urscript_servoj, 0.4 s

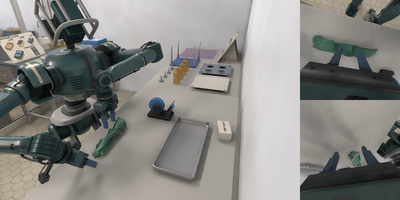R joints 68 69 -71 104 115 -80 -75, 403 -251 915, -15 55 -82, -97 -26 0, 70. L joints 103 4 -96 105 -78 82 -66, 328 -65 952, 0 0 -100, -26 96 0, 46. Torso joints 353. Base. Camera 933 -485 1440, -57 67 -48, 77 63 -5
servoj([1.1870, 1.2075, -1.2328, 1.8087, 2.0127, -1.4004, -1.3075]) # right
rq_move(93) # right
servoj([1.8007, 0.0771, -1.6741, 1.8251, -1.3698, 1.4315, -1.1524]) # left
rq_move(149) # left
set_torso([0.353])
set_base([0.000, 0.000, 0.0000])

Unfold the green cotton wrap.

servoj([1.7756, 0.0700, -1.7007, 1.8288, -1.4013, 1.4080, -1.1424]) # left
